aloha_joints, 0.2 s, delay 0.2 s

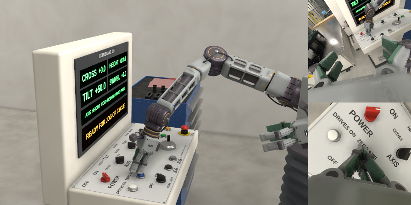R joints -58 130 35 88 -82 48 46, 688 -420 37, 34 -8 -94, -25 -97 -1, 0. L joints 32 22 -20 138 -128 81 -1, 487 9 290, 54 -75 -39, -83 -54 -12, 112. Torso joints 363. Camera 1265 665 679, -49 -82 -29, -86 50 3
[0.553, 0.382, -0.345, 2.409, -2.228, 1.413, -0.020, 1.00, -1.009, 2.267, 0.619, 1.537, -1.439, 0.836, 0.807, 0.00, 0.363]

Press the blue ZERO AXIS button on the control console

[0.553, 0.382, -0.346, 2.407, -2.229, 1.412, -0.021, 1.00, -1.018, 2.273, 0.617, 1.530, -1.436, 0.827, 0.805, 0.00, 0.362]
